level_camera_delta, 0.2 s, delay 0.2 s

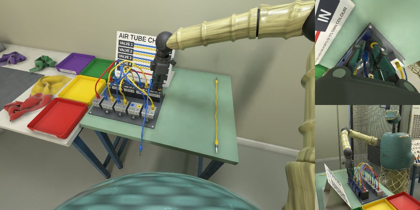R -4 522 601, -17 99 -3, 18 0 -98, 24. Camera 1447, 0 76 65, 100 0 0

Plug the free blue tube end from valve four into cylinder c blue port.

R504491500500500500504
